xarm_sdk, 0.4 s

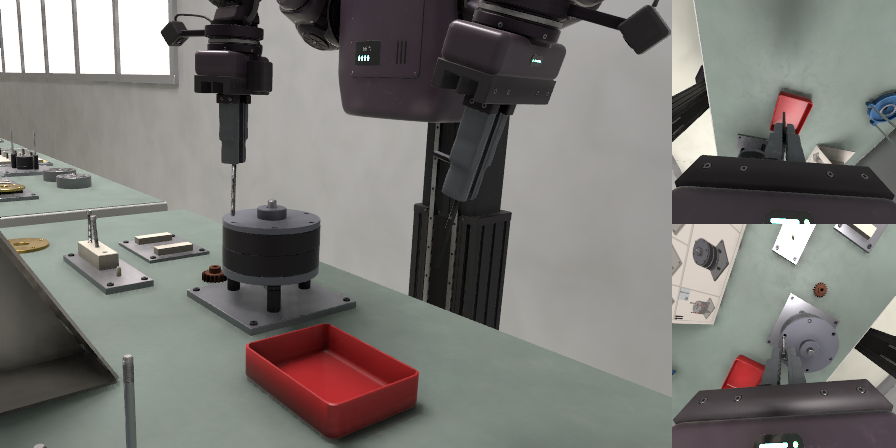R 464 77 210, 1 0 -100, -84 -53 0, 9. L 460 428 222, 4 -26 -97, 99 14 0, 5. Base. Camera 855 725 293, -64 -74 -22, -76 65 4
right.set_servo_cartesian([464.2, 76.6, 209.8, -179.7, -0.1, -57.7])
right.set_gripper_position(68)
left.set_servo_cartesian([459.6, 428.0, 222.3, -179.9, 15.1, 98.3])
left.set_gripper_position(36)
base.move(0.0, 0.0, 0.0)

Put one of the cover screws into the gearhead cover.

right.set_servo_cartesian([461.3, 76.2, 203.9, -179.7, -0.1, -57.7])
right.set_gripper_position(0)
left.set_servo_cartesian([459.5, 428.0, 222.4, -179.9, 15.0, 98.3])
left.set_gripper_position(0)
